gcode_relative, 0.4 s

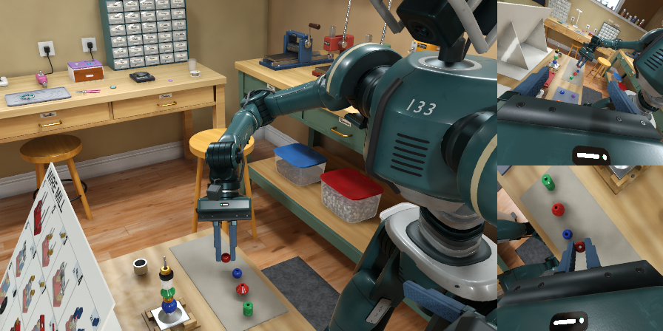R 399 -123 33, 12 47 -87, 97 -25 0, 18. L 337 314 246, 24 -96 -17, -95 -27 17, 110. Base. Camera 597 636 630, -28 -85 -44, -95 31 0

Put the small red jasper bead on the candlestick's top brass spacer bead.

T1 G91 G1 X22.6 Y21.2 Z48.8 A0.1 B0.3 C-11.6 S9.7
